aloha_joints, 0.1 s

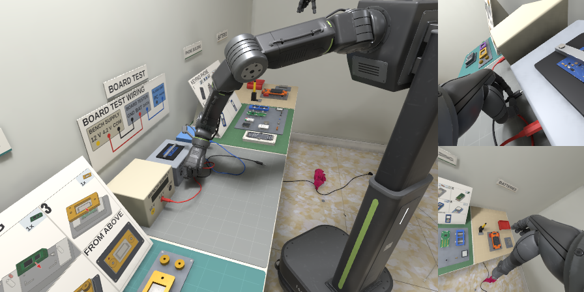R joints 122 33 -97 95 85 -80 63, 560 -97 518, 0 0 -100, 100 0 0, 81, tips 13 -10 103, 18 89 104, 3 89 105, -11 90 102, -24 88 86. L joints 62 80 -120 78 -118 60 -19, 253 649 34, 11 11 -99, 72 -69 0, 1, tips 14 -29 90, 15 -46 92, 5 -38 53, -8 -36 47, -18 -35 43. Torso joints 882. Base. Camera -430 884 596, 76 -39 -52, -47 -89 -1
[1.081, 1.389, -2.091, 1.356, -2.064, 1.042, -0.325, 0.01, 0.014, -0.029, 0.090, 0.015, -0.046, 0.092, 0.005, -0.038, 0.053, -0.008, -0.036, 0.047, -0.018, -0.035, 0.043, 2.130, 0.571, -1.699, 1.653, 1.482, -1.404, 1.094, 1.00, 0.013, -0.010, 0.103, 0.018, 0.089, 0.104, 0.003, 0.089, 0.105, -0.011, 0.090, 0.102, -0.024, 0.088, 0.086, 0.882, 0.000, 0.000, 0.000]

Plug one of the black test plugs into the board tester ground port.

[1.082, 1.383, -2.089, 1.346, -2.058, 1.042, -0.333, 0.00, 0.016, -0.039, 0.085, 0.018, -0.036, 0.086, 0.005, -0.037, 0.053, -0.009, -0.036, 0.047, -0.018, -0.035, 0.043, 2.130, 0.570, -1.699, 1.651, 1.482, -1.404, 1.094, 1.00, 0.013, -0.010, 0.103, 0.018, 0.089, 0.104, 0.003, 0.089, 0.105, -0.011, 0.090, 0.102, -0.024, 0.088, 0.086, 0.882, 0.000, 0.000, 0.000]
